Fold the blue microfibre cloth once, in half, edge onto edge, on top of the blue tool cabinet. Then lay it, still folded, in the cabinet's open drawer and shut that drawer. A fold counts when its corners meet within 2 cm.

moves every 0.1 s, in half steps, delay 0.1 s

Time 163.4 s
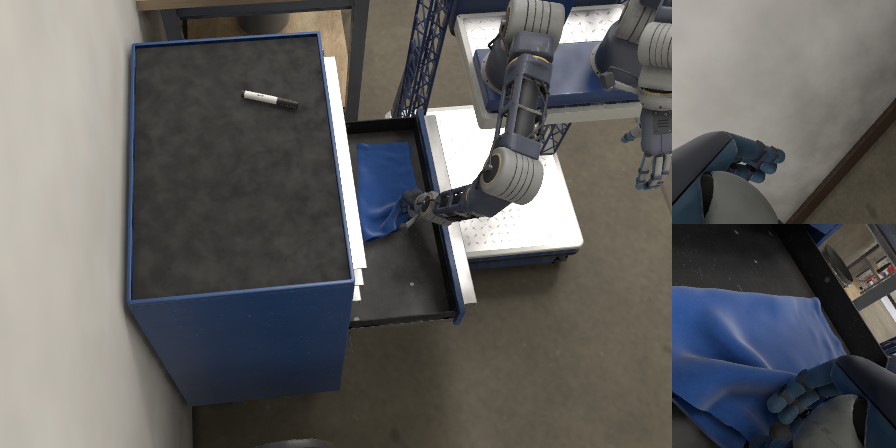C562 R563929487501600497463503593021t513524604i518557605m504558605r490556602e599807443 L644771430500600500487500599081t513510603i518411604m503411605r489410602e677704528

hold
hold
R500502500
R500506500
R499508502
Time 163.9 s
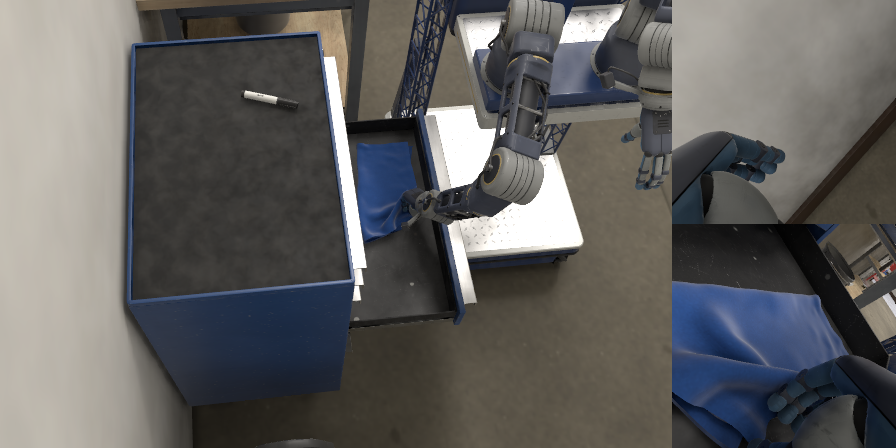C562 R564929487501600496463504593025t513521604i518558605m504558605r490559603e599808444 L644771430500600500488500599081t513510603i518411604m503411605r489410602e677704528

R499510502
R500510500
R500508500
R499504502
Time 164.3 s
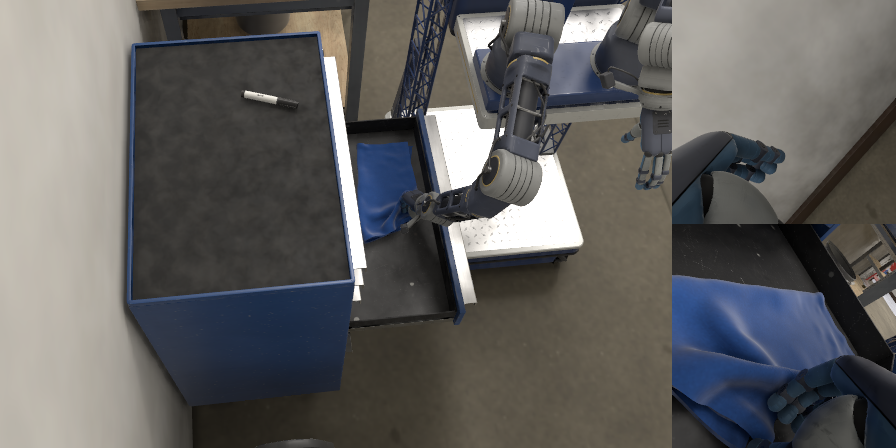C562 R564931487501600496463504593025t513521604i518558605m504558605r490559603e599810444 L644771430500600500487500599081t513510603i518411604m503411605r489410602e677704528

R499502502
R500502500
R502502501
R502502501
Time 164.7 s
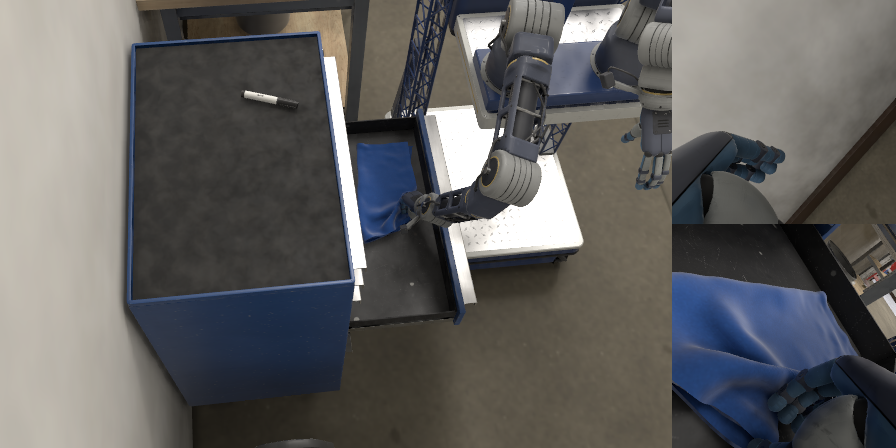C562 R564932487501600496463504593025t513521604i518558605m504558605r490559603e599810444 L644771430500600500488500599081t513510603i518411604m503411605r489410602e677704528

hold
Ri499500500
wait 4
R500502500
hold
hold
Ri501500500
Rm499500500
hold
hold
Rt500505500i500496500m500495500r500494500
